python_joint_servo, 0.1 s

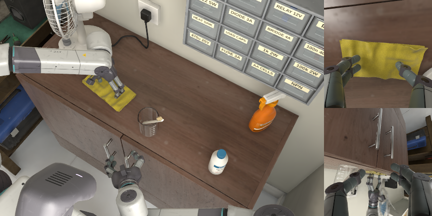R joints 90 25 -123 134 -6 -67 -4, 406 111 826, 57 59 -57, -77 63 -13, 55, tips 0 -37 145, 12 36 146, -12 36 147. L joints 119 56 -118 107 95 -73 -50, 608 317 827, -1 -2 -100, 14 99 -2, 78, tips 0 48 146, 12 -47 147, -12 -46 146. Torso joints 170. Camera 118 -215 1950, 41 25 -88, 53 -85 1
right.servo_j([1.572, 0.437, -2.145, 2.346, -0.098, -1.161, -0.067])
right.gripper.move(0.055)
right.move_thumb(0.000, -0.037, 0.145)
right.move_index(0.012, 0.036, 0.146)
right.move_middle(-0.012, 0.036, 0.147)
left.servo_j([2.069, 0.970, -2.051, 1.860, 1.664, -1.279, -0.874])
left.gripper.move(0.078)
left.move_thumb(0.000, 0.048, 0.146)
left.move_index(0.012, -0.047, 0.147)
left.move_middle(-0.012, -0.046, 0.146)
torso.move(0.170)

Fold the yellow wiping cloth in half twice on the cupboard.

right.gripper.move(0.056)
left.servo_j([2.052, 0.967, -2.058, 1.852, 1.645, -1.266, -0.882])
